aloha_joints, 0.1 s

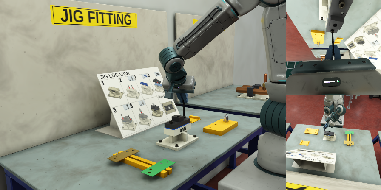R joints -68 3 -40 127 -45 66 123, 416 25 166, 23 -64 -73, 94 33 0, 5. Torso joints 396. Camera -159 858 376, 68 -71 -18, -73 -69 -4
[-1.182, 0.060, -0.700, 2.220, -0.789, 1.147, 2.153, 0.05, 0.396]

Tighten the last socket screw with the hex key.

[-1.184, 0.052, -0.697, 2.232, -0.803, 1.135, 2.146, 0.00, 0.396]
